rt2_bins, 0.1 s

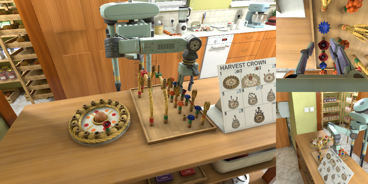R 619 192 87, 0 0 -100, 0 -100 0, 48. Base. Camera 1245 -202 522, -82 17 -54, 23 97 -4

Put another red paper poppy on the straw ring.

0 128 128 124 128 128 128 153 128 128 128
